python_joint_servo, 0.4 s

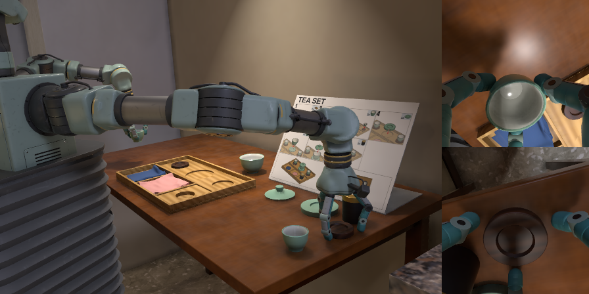R joints 98 85 -118 56 -104 88 13, 324 -742 17, 0 -1 -100, -36 93 -1, 83, tips 0 -49 147, 43 25 146, -43 25 146. L joints 106 27 -111 83 -103 83 7, 600 135 130, 16 -7 -99, 90 -40 17, 47, tips 0 30 146, 27 -16 146, -29 -16 147. Torso joints 305. Base. Camera -536 -987 442, 82 52 -24, 52 -85 -7
right.servo_j([1.715, 1.477, -2.052, 0.981, -1.823, 1.538, 0.228])
right.gripper.move(0.083)
right.move_thumb(0.000, -0.049, 0.147)
right.move_index(0.043, 0.025, 0.146)
right.move_middle(-0.043, 0.025, 0.146)
left.servo_j([1.844, 0.463, -1.930, 1.457, -1.806, 1.446, 0.115])
left.gripper.move(0.047)
left.move_thumb(0.000, 0.030, 0.146)
left.move_index(0.027, -0.016, 0.146)
left.move_middle(-0.029, -0.016, 0.147)
torso.move(0.305)
base.move(0.000, 0.000, 0.000)

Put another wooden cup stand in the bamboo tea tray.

right.gripper.move(0.069)
right.move_thumb(0.000, -0.041, 0.147)
right.move_index(0.037, 0.021, 0.146)
right.move_middle(-0.036, 0.020, 0.146)
left.gripper.move(0.033)
left.move_thumb(-0.001, 0.023, 0.144)
left.move_index(0.020, -0.013, 0.144)
left.move_middle(-0.019, -0.008, 0.142)
